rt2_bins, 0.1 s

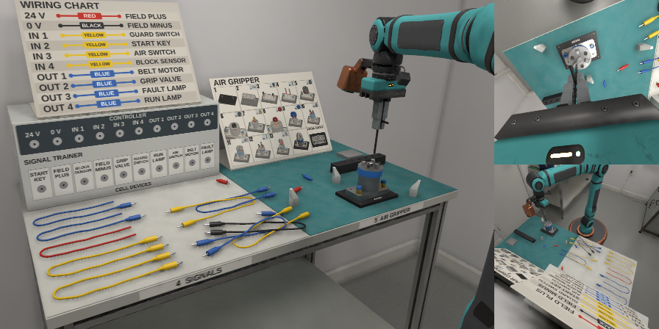R 596 -32 203, 0 0 -100, -26 97 0, 4. Base. Camera -397 497 485, 92 -17 -35, -17 -98 2

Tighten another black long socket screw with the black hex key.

0 127 127 128 129 128 168 254 128 128 128
